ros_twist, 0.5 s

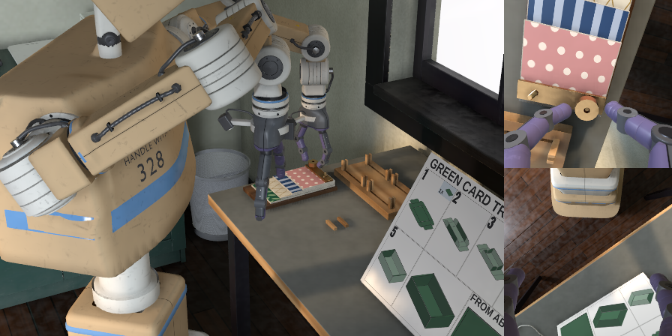R 283 22 313, 0 0 -100, 0 100 0, 126, tips 0 -74 146, 0 74 147. L 235 649 54, 0 0 -100, -84 55 0, 34, tips 0 26 146, 0 -25 146. Base. Camera 588 -1194 1015, -24 85 -46, 97 26 -2

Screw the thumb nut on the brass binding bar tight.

right_twist: {linear: {x: 0.000, y: 0.000, z: 0.000}, angular: {x: 0.00, y: 0.00, z: 0.00}}
right_gripper: {position: 0.126}
right_thumb: {thumb_x: 0.000, thumb_y: 0.000, thumb_z: 0.000}
right_index: {index_x: 0.000, index_y: 0.000, index_z: 0.000}
left_twist: {linear: {x: 0.000, y: 0.000, z: 0.000}, angular: {x: 0.00, y: 0.01, z: 2.21}}
left_gripper: {position: 0.035}
left_thumb: {thumb_x: 0.000, thumb_y: 0.000, thumb_z: 0.000}
left_index: {index_x: 0.000, index_y: 0.000, index_z: 0.000}
cmd_vel: {linear: {x: 0.000, y: 0.000}, angular: {z: 0.000}}
